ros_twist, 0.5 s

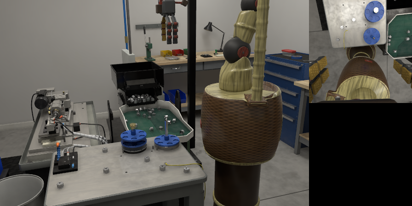R 357 112 553, 0 0 -100, 31 -95 0, 132. Base. Camera 281 1413 690, 11 -95 -31, -99 -10 -4

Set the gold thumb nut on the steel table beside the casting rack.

twist: {linear: {x: -0.003, y: -0.005, z: 0.001}, angular: {x: 0.00, y: 0.00, z: 0.00}}
gripper: {position: 0.132}
cmd_vel: {linear: {x: 0.013, y: 0.015}, angular: {z: 0.000}}
